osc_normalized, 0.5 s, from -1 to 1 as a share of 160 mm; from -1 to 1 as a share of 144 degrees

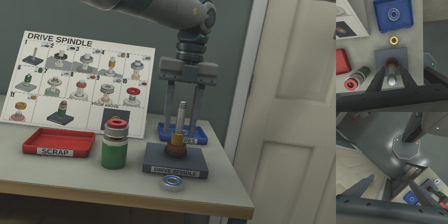R 372 -238 1244, 0 0 -100, 0 100 0, 128. L 529 164 973, -1 0 -100, -55 -83 0, 49. Base. Camera 79 562 1173, 76 -60 -26, -59 -80 13

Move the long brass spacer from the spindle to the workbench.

[0.000, 0.000, 0.000, 0.000, 0.000, 0.000, -1.00, -0.001, -0.002, -0.019, 0.000, 0.000, 0.000, 0.23, 0.000, 0.000, 0.000]
